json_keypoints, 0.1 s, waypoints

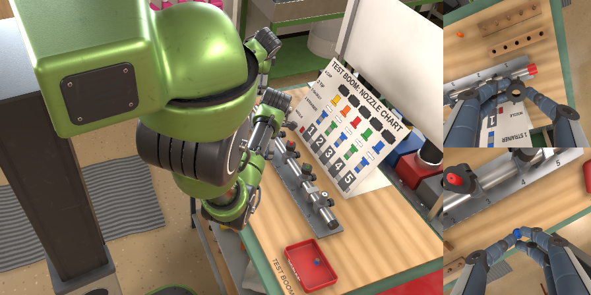R 488 135 1008, -7 -13 -99, -49 -86 15, 0, tips 0 -9 145, 12 12 147, -12 3 144. L 630 400 1044, 0 0 -100, 54 84 0, 23, tips 0 21 145, 12 -19 146, -12 -20 146. Base. Camera -74 -560 1904, 35 61 -70, 88 -47 3
{"right": {"points": [497.0, 150.5, 1126.4, 493.2, 143.4, 1006.2, 483.3, 126.3, 1009.2], "thumb": [0.0, -8.9, 144.8], "index": [11.5, 12.3, 147.0], "middle": [-11.5, 2.8, 143.9]}, "left": {"points": [629.8, 400.0, 1164.3, 641.1, 417.8, 1044.2, 618.0, 381.8, 1044.3], "thumb": [0.0, 20.6, 144.6], "index": [11.5, -19.0, 145.6], "middle": [-11.5, -19.6, 145.5]}, "base": [0.0, 0.0, 0.000]}

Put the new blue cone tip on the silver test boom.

{"right": {"points": [539.5, 48.3, 1156.8, 535.1, 40.4, 1036.7, 524.8, 23.5, 1039.9], "thumb": [0.0, -2.6, 142.2], "index": [11.5, 2.9, 144.0], "middle": [-11.5, 2.5, 143.4]}, "left": {"points": [612.9, 286.9, 1164.9, 621.8, 297.7, 1044.9, 603.3, 275.4, 1045.0], "thumb": [0.0, -3.3, 134.6], "index": [11.5, -1.5, 139.0], "middle": [-11.5, 0.4, 137.5]}, "base": [0.1, -0.4, 0.000]}
